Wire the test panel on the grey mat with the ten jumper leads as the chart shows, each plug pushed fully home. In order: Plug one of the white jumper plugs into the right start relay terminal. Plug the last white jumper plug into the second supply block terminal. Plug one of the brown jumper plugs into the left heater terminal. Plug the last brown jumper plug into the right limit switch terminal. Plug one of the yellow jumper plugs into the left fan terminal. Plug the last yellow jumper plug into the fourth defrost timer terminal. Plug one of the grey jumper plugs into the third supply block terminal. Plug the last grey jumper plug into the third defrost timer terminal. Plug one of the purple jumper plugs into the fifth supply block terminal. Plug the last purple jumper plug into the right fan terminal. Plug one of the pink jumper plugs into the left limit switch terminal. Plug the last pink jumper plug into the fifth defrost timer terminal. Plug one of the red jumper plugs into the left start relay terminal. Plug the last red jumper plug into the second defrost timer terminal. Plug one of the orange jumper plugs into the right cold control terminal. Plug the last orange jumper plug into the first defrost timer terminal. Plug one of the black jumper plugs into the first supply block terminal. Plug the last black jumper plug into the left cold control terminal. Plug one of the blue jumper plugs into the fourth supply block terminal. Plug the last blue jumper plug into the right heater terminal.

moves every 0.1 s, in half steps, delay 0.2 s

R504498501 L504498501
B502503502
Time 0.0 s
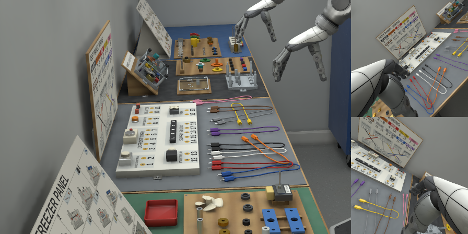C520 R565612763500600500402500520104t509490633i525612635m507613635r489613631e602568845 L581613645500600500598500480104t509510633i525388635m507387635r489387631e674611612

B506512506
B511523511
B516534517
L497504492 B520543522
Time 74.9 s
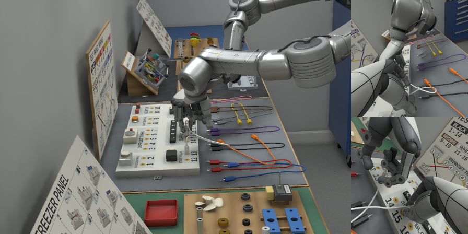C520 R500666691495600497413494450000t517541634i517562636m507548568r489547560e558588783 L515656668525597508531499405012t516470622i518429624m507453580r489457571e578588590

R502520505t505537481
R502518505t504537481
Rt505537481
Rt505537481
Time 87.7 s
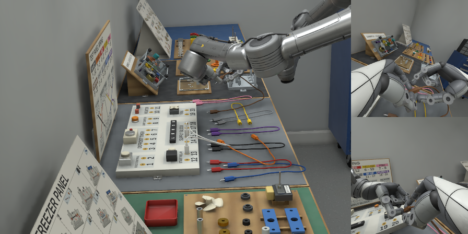C520 R534646765428557460433458561011t515531634i516570635m507547580r489544571e627619845 L530649764568561540551500414000t517463623i519442624m507451567r489453560e560599654

Rt501503501i501494500
Rt501503501i501494500
Rt501504500i501493499 Lt501490496m500500501
Rt501506500i501492499 Lt501488495i502510494
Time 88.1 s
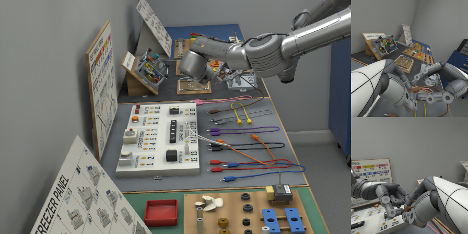C520 R534646765428557460433458561007t516534634i516567636m507547580r489544571e627619845 L530650764568561540551500414000t517463623i519442624m507451567r489453560e560599654

Rt501503500i501492499 Lt501485494i502512493
Rt500500499i501492499 Lt501483493i503515491
Rt501507498i501492497 L503496499t502481492i504516490
Rt503522493i504478491m500500497r500500498 Lt502479491i504518489
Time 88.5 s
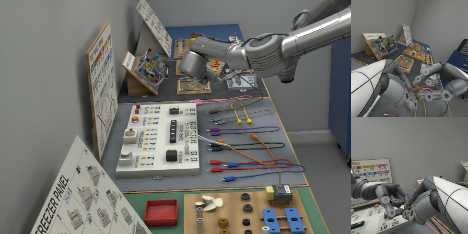C520 R534646765428557460433458561002t516537635i517563637m507547580r489544571e627619845 L529650764568561540551500414000t517463622i519442624m507451568r489453560e560599654

Rt504534486i507466483r500500497 Lt502478490i504519488
Rt505539481i508461478m500500496r500500497 Lt502478490
Rt505538481i507461478m500500497r500500497 Lt502478490
Rt505537481m500500497r500500497 Lt502478490
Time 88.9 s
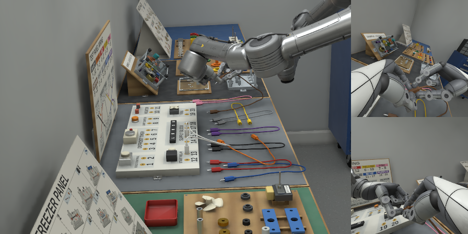C520 R534646765428557460433458561000t517540634i518562636m507547578r489544569e627619845 L529649764568561540551500414000t517463623i519442624m507451568r489453560e560599654

Rt505537481m500500497r500500497 Lt502479490
Rt505537481m500500497r500501497 Lt502479490
Rt505537481m500500497r500501497 Lt502479490
Rt505537481m500500497r500501497 Lt502479490
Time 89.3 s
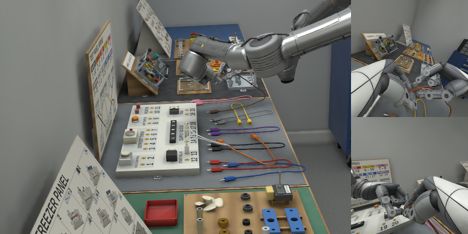C520 R534646765428557460433458561000t517540634i517562636m507547574r489544565e627619845 L529649764568561540551500414000t517463622i520442624m507451568r489453560e560599654

Rt505537481m500500497 Lt502479490
Rt505537481m500500497r500501498 Lt502478490
Rt505537481m500501497 Lt501481492i503516490
Rt505537481r500501499 Lt500492497i501507496
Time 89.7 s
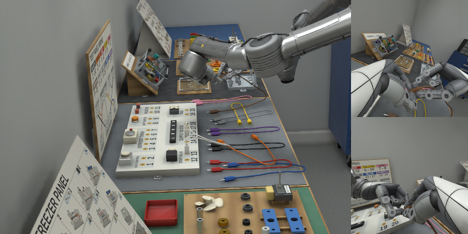C520 R534646765428557460433458561000t517540634i517562636m507548571r489545561e627619845 L529649764568561540551500414000t517463622i520442624m507451568r489453560e560599654

Rt505537481 Lt500501500i499500500
Rt505537481 Li500499500
Rt505537481 Lt500501500i500499500
Rt505537481 Lt500501500i500498500
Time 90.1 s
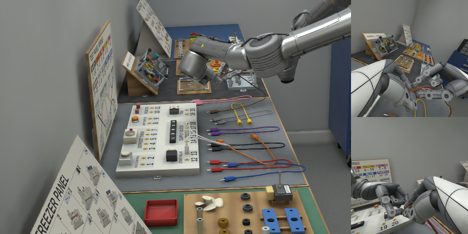C520 R534646765428557460433458561000t517540634i517562636m507549568r489546560e627619845 L529649764568561540551500414000t517463623i519442624m507451568r489453560e560599654

Rt505537481 Lt500502500i500497500
Rt505537481 Lt499506500i499491500m500500502r500501502
Rt505537481 Lt499508500i499486500m500501506r500501505
Rt505537481 Lt499505499i498486499m500500506r500501506
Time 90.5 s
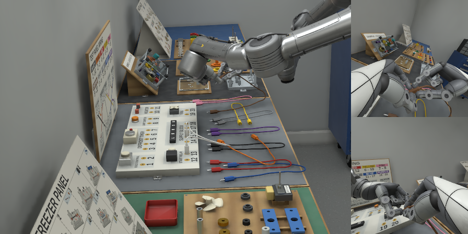C520 R534646765428557460433458561000t517540634i517562636m507549568r489546560e627619845 L529649764568561540551500414003t517465623i519440624m507451568r489453560e560599654

R501498498t505537481 Lt500501500i499496500m499500507r500501506
Rt505537481 Lt500498500m499501506r500501505
Rt505537481 Li500503500m500501505r500501505
Rt505537481 Li500502500m500500502r500501503
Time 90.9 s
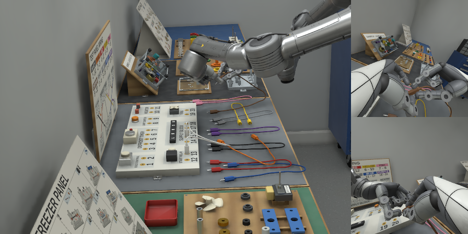C520 R534646765428557460433458561000t517540634i517562636m507549568r489546560e627619845 L530649764568561540551500414017t516472622i517426623m507452575r489455566e560599654

Rt505537481 Lm500500501
R504496500t505537481 L496494494m500500501
R506494500t505537481 L487490489
R508490501t505537481 L473482481
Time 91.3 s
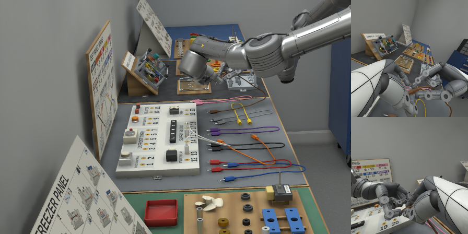C520 R534646765428557460433458561000t517540634i517562636m507549568r489546560e627619845 L529649764568561540551500414013t516470622i518429624m507453579r489456571e560599654

R510484502t505537481 L459474472
R512480502t505537481 L461482474498502506500
R515476506t505537481 L472498483496506511500
R517476506t505537481 L486514492490512520500
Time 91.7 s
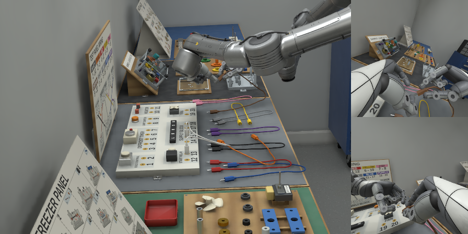C520 R535644766428557460433458561000t517540634i517562636m507549568r489546560e628618846 L523646760568561540551500414013t516470622i518429624m507453580r489456571e559597655

R515478506t505537481e500480511 L496526499486518527500e498480540
R514482503t505537481 L502532501485522533500e500480539
R510486502500500500500t505537481 L506538502486522537500
R506492500t505537481 L507540503486522542500
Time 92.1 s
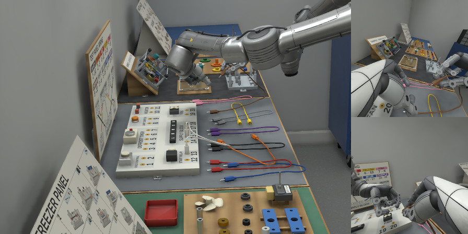C520 R538640767428557460433458561000t517540634i517562636m507549568r489546560e629615849 L519650758562572530543500410013t516470622i518429624m507453580r489456571e558594660

Rt505537481 L511540504486524542500
Rt505537481 L512536502490522537500
Rt505537481 L512532502494518532500
Rt505537481 L508530501495514524500
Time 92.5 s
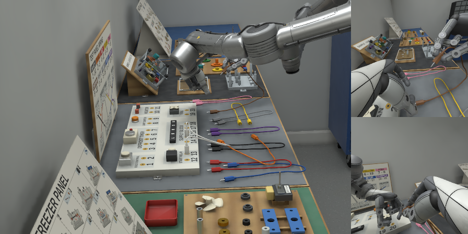C520 R539638768428557460433459561000t517540634i517562636m507549568r489546560e630614850 L519659758542590512526500404013t516470622i518429624m507453580r489456571e558593664

Rt505537481 L506526500496508516500
Rt505537481 L504516500
Rt505537481 L504504500501500503500
Rt505537481
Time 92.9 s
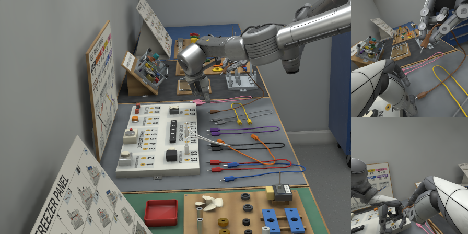C520 R539638768428557460433459561000t517540634i517562636m507549568r489546560e630614850 L519667758526596504516500401013t516470622i518429624m507453580r489456571e559594664

Rt505537481
Rt505537481 L503498497
Rt505537481 L510514497e503506508
Rt505537481 L520532497500498500500e505512504
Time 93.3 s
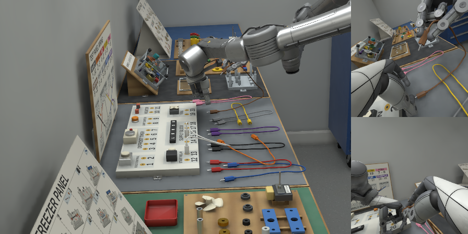C520 R539638768428557460433459561000t517540634i517562636m507549568r489546560e630614850 L519668759525597505516501401013t516470622i518429624m507453580r489456571e559595664

Rt505537481 L520538497e506518507
Rt505537481 L513534499500498500500e510524512
Rt505537481 L507528498
Rt505537481 L505518498
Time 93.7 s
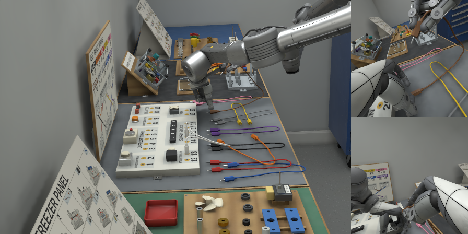C520 R539638768428557460433459561000t517540634i517562636m507549568r489546560e630614850 L522674759525597505516500401013t516470622i518429624m507453580r489456571e560597664

R503498497t505537481 L503508497
Rt505537481 L503502497
Rt505537481
Rt505537481
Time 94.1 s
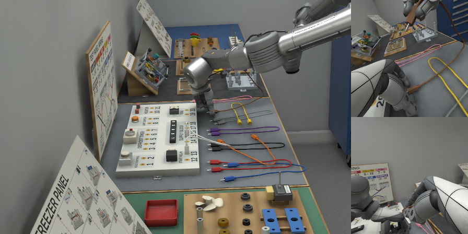C520 R539638768428557460433459561000t517540634i517562636m507549568r489546560e630614850 L523678759526597505517500401013t516470622i518429624m507453580r489456571e561600665

Rt505537481 Lt500499500i500501500
Rt505537481 Lt501495500i501505500
Rt505537481
Rt505537481 Lt501495500i501505500
Rt505537481 Lt501495500i500505500
Rt505537481 Lt501495500i500505500
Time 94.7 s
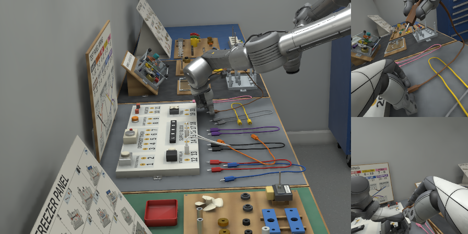C520 R539638768428557460433459561000t517540634i517562636m507549568r489546560e630614850 L522678759525597505517500401008t517466622i518432624m507453580r489456571e561600665

Rt505537481 Lt501495500i500505500
Rt505537481 Lt500499499i500502499
Rt505537481 L503500497t500496498i501505497m500500498r500500499
Rt505537481 Lm500500497r500500497
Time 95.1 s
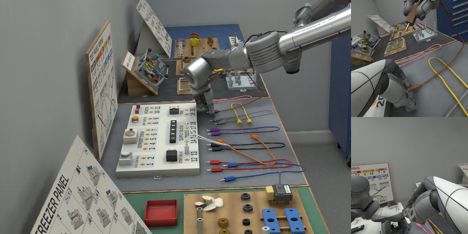C520 R539638768428557460433459561000t517540634i517562636m507549568r489546560e630614850 L523678759525597505517500401001t518462623i518435624m507453580r489456571e561600665

Rt505537481 Lt500495499m500500496r500500497
Rt505537481 Lt500495499m500500497r500500497
Rt505537481 Lt500495499m500500497r500499497
Rt505537481 Lt500496499
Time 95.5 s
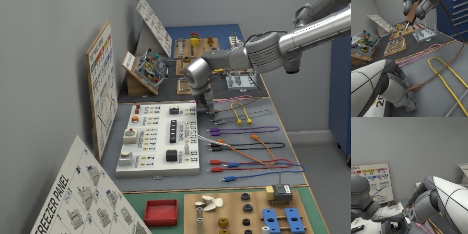C520 R539638768428557460433459561000t517540634i517562636m507549568r489546560e630614850 L523678759526597505517500401001t518461622i519436623m507453577r489456568e561600665

Rt505537481
Rt505537481
Rt505537481
Rt505537481
Rt505537481
Rt505537481 Li500504499
Rt505537481 L503494497t500495498r500500501
Rt505537481 L503486497t500495499i501504499m500500501
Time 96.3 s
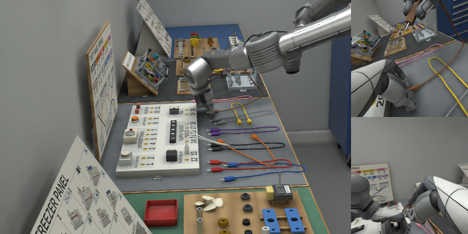C520 R539638768428557460433459561000t517540634i517562636m507549568r489546560e630614850 L523678759526597505517500401000t518461622i519436623m507453574r489455566e561600665

Rt505537481 L503474497t500496499
R501496498t505537481 L501462496501498498500t500496499i501505499m500500502r500500501
R491486496503496497500t505537481 L500442489501492492500t500495498i501506498m500500501
R477476493507492492500t505537481 L501422481502486484500t500494498m500500499r500500499e483460466
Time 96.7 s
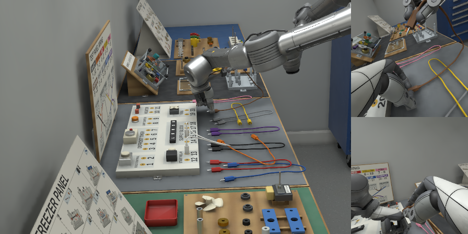C520 R539638768428557460433459561000t517540634i517562636m507549568r489546560e630614850 L523676759526597505517500401000t518460622i519437623m507453575r489455566e560599664

R450474490514486486500t505537481 L498410465505482481500t500492497i501507497m500500497r500500498e480454445
R422476485521480480500t505537481 L498404450507478477500t500491497i501508497r500500497e485456428
R405484481525478475500t505537481 L496410432507478475500t500491496i501509496m500499498e491462417
R395492479525476473500t505537481 L497418418509478476500t501489496
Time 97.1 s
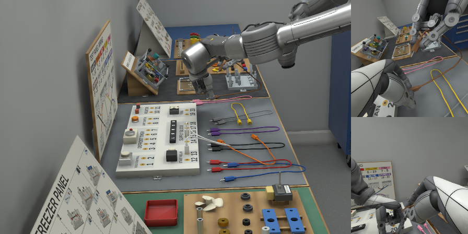C520 R533635767434563459427459555000t517540634i517562636m507549568r489546560e624608851 L523661755534594509526500404000t518460622i519438623m507453574r489455566e557590654

R392500480527476474500t505537481e402434471 L499436408511478476500t501488495i502510495
R394504481528478472500t505537481 L499452403511480476500t501488495i502511495
R394508481528480472500t505537481 L500474416510484480500t501487494i502512494
R393514478530480473500t505537481 L500494438508488486500t501486494
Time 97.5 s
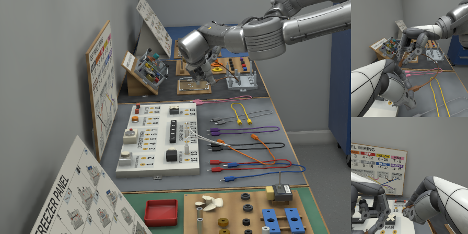C520 R511635763455581463412466533000t517540634i517562636m507549568r489546560e604594847 L522643739546586522543501409000t518459622i519438624m507452572r489455564e556583633

R395524479530482473500t505537481e394446419 L500504466504494491500t501485494i502513493
R398530480530484473500t505537481 L503504486t501485494i503514493r500499500
R405538481532486474500t505537481 L503498497t501486494i502513494m500500498r500499498
R417546481531488475500t505537481 Lt501488495i502511495m500500497
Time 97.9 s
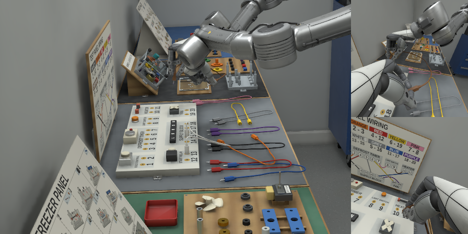C520 R489640759478595477403481513000t517540634i517562636m507549568r489546560e583583834 L522641726552579531551500414000t518459622i519438623m507452572r489455564e560584619

R438548483524492481500t505537481 Lt501488495r500499498
R457548488517496489500t505537481 Lt501488494m500499498r500499498
R477544493510498495500t505537481e475520441 Lt501488494
R492538499t505537481 L504498501t501487495
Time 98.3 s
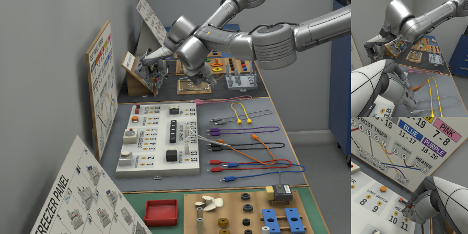C520 R471651755498600495400498502000t517540634i517562636m507549568r489546560e566578812 L522641726553579531551500414000t518459623i519439624m507452569r489454562e560584619

R500522500t505537481 Lt501487495m500500499
Rt505537481 Lt501487495
R502500501t505537481 Lt501488494
Rt505537481 Lt501488494
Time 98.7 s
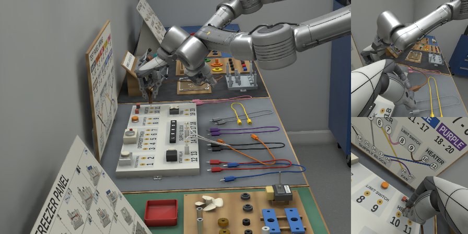C520 R468659755501600500400501501000t517540634i517562636m507549568r489546560e563581805 L522641726553579531551500414000t518459623i519439624m507451568r489454560e560584619

R503498499t505537481 Lt501488494
Rt505537481 Lt501487494
Rt505537481 Lt501487495
R504498501t505537481 L502498501t501487495
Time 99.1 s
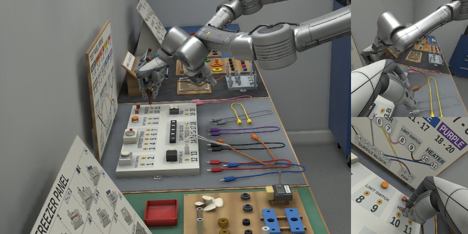C520 R467659755500600500400500501000t517540634i517562636m507549568r489546560e563582805 L522641726553579531551500414000t518459623i519439624m507451568r489454560e560584619

Rt505537481 Lt501487494
Rt505537481 Lt501488494
Rt505537481 Lt501488494
Rt505537481 Lt501488494
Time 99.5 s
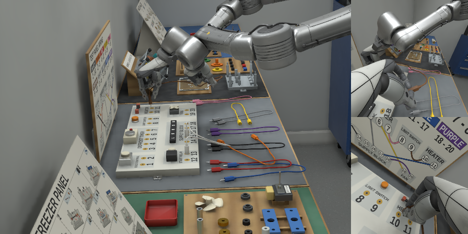C520 R467659755500600500400500501000t517540634i517562636m507549568r489546560e564582805 L522641726553579531551500414000t518459623i519439624m507451568r489454560e560585620

R504502500501500503500t505537481 Lt501487494
R505512498499500508500t505537481 Lt501487495
R506518496498500510500t505537481 Lt501487495
R505516498t505537481 Lt500487494
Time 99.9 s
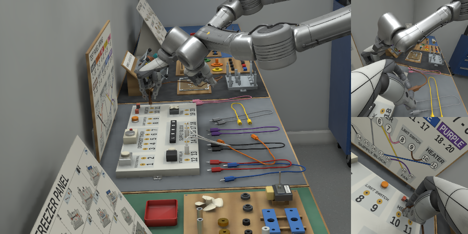C520 R467660755499600500400499501000t517540634i517562636m507549568r489546560e564582805 L522641726553579531551500414000t518459623i519439624m507451568r489454560e560585620

R505510498t505537481 Lt500487494
R504508500t505537481 Lt500487494
R503508499t505537481 Lt500487494
R503506499t505537481 Lt500487494
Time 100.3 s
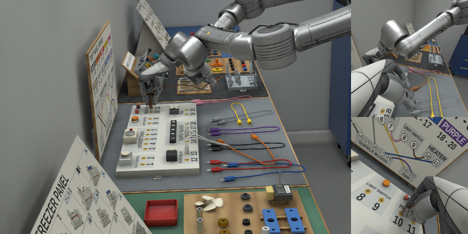C520 R468663755495600499400495501000t517540634i517562636m507549568r489546560e565586806 L522641726553579531551500414000t518459623i519439624m507451568r489454560e560585620

R503504499t505537481 Lt500487494
Rt505537481 Lt500487494
Rt505537481 Lt500487494
Rt505537481 Lt500487494
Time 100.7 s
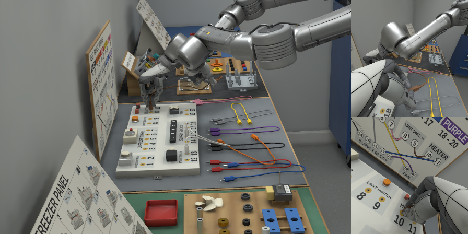C520 R468664755495600499400495501000t517540634i517562636m507549568r489546560e565587806 L522641726553579531551500414000t518459623i519439624m507451568r489454560e560585620

Rt505537481 Lt500487494
R503504499t505537481 Lt500487494
R503508499t505537481 Lt500487494
R504512500t505537481 Lt500487494
R504516500t505537481 Lt500487494
R502516501t505537481 Lt500487494
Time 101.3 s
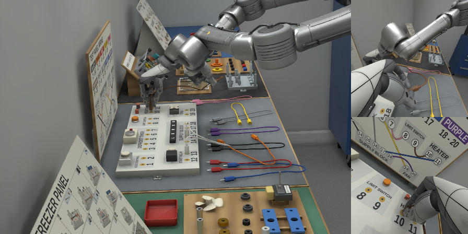C520 R468665755495600499400495501000t517540634i517562636m507549568r489546560e565587805 L522641726553579531551500414000t518459623i519439624m507451568r489454560e560585620

R502518501t505537481 Lt500487494
R504518501t505537481 Lt500487494
R504518501t505537481 Lt500487494
Rt505537481 Lt500487494
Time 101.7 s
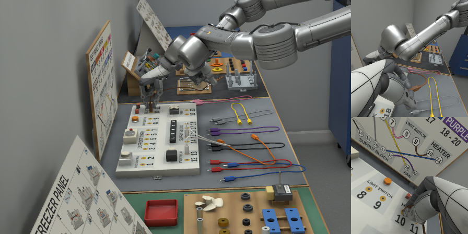C520 R468666754495600499400495501000t517541634i517562636m507549568r489546560e565589805 L522640726553579531551500414000t518459623i519439624m507451568r489454560e560585620

Rt505537481 Lt500487494
Rt505537481 Lt500487494
Rt505537481 Lt500487494
Rt505537481 Lt500487494
Rt505537481 Lt500487494
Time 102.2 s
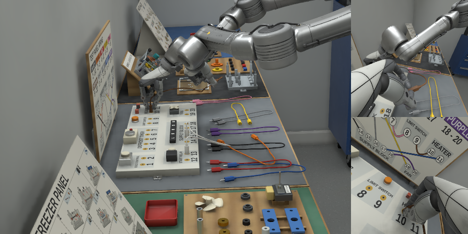C520 R468667755495600499400495501000t517541634i517562636m507549568r489546560e565589805 L522641726553579531551500414000t518459623i519439624m507451568r489454560e560585620

R503508499t504535483i507463480r500500501 Lt500488494i502510495
R503502499t502521491i504476489m500500502r500499504 Lt500488494
R504498500t499502498i500497497m500500506r500497507 Lt500489495
R503498499t498492500i498507499m500499511r500499506 Lt500489495i502509496
R503496499t499491500i498509499m500498508r500499506 Lt500489495
R504492495t499492501i498509500m500499505r500499505 Lt500489495
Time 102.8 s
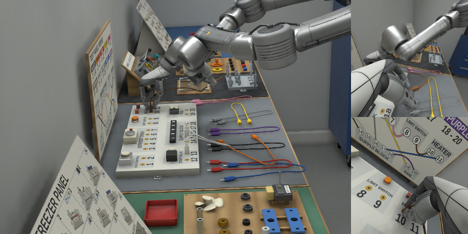C520 R468667755495600499400495501000t517539634i519562636m507549571r489545564e565589805 L522641726553579531551500414000t518459623i519439624m507451568r489454560e560585620

R504486491t499497500i499503500 Lt500489495i501509496
R503476482m500500501e491486486 Lt500489495
R503466471t500501500e488478482 Lt500489495
R502452462i500499500 Lt500489495
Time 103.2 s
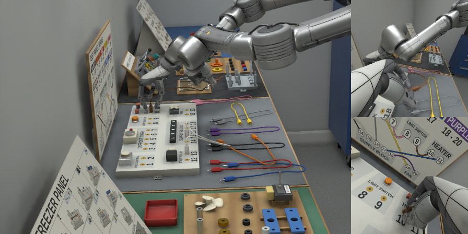C520 R468666754495600499400495501012t515530634i516571635m507547579r489543571e565589805 L522641726553579531551500414000t518459623i520438624m507451568r489454560e560585620

R510444468497500501500 Lt500489495
R530438490491500507500 Lt500489495
R556444515482502512500 Lt500489495
R582448532475504516500 Lt500489495
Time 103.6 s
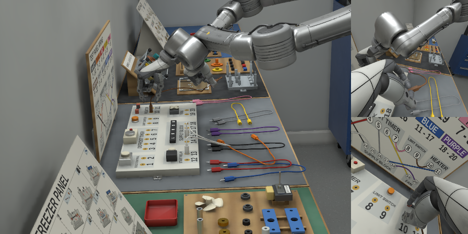C520 R468657747495600498400495501011t515531634i516570635m507547580r489543571e563583804 L522641726553579531551500414000t518459623i519438624m507451568r489454560e560585620

R602452537469506518500e579514612 Lt500489495
R610458538469506520500e593522609 Lt500489495
R611464534469506520500e600532596 L503498503t500489495
R612470532467508519500e607540584 L502496516501498498500t500489495
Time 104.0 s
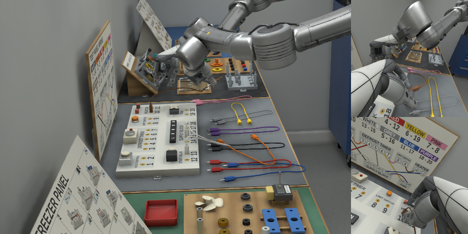C520 R484645752482597482402483506011t515531634i516570635m507547580r489543571e576583826 L522641726553579531551500414000t518459623i519438624m507451568r489454560e560585620

R614472533467510519500e611542573 L500496532505494493500t500489495
R616476534469512520500e617542564 L498504551510488485500t500489495e493524540
R614482531469512520500e615542551 L500516566518482475500t500489495e498544551
R613490524469512520500e616546538 L501524580525476469500t500489495
